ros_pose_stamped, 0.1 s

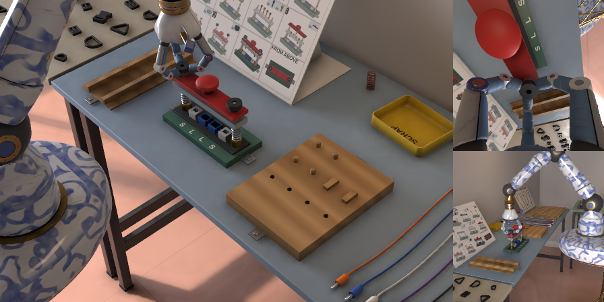R 503 113 116, 0 -1 -100, -59 81 -1, 22, tips 0 -19 131, 18 9 131, -16 8 131. Base. Camera -204 -871 988, 47 57 -67, 74 -67 -5
pose: {position: {x: 0.5030, y: 0.1126, z: 0.1162}, orientation: {x: -0.311, y: 0.950, z: -0.006, w: 0.000}}
gripper: {position: 0.0223}
thumb: {thumb_x: 0.0000, thumb_y: -0.0192, thumb_z: 0.1310}
index: {index_x: 0.0183, index_y: 0.0094, index_z: 0.1312}
middle: {middle_x: -0.0159, middle_y: 0.0077, middle_z: 0.1308}
base: {forward: 0.0000, left: 0.0000, turn_left: 0.000}

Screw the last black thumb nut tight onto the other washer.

pose: {position: {x: 0.5024, y: 0.1134, z: 0.1180}, orientation: {x: -0.081, y: 0.997, z: -0.004, w: 0.002}}
gripper: {position: 0.0073}
thumb: {thumb_x: 0.0000, thumb_y: -0.0112, thumb_z: 0.1260}
index: {index_x: 0.0055, index_y: 0.0034, index_z: 0.1232}
middle: {middle_x: -0.0036, middle_y: 0.0018, middle_z: 0.1228}
base: {forward: 0.0000, left: 0.0001, turn_left: 0.000}
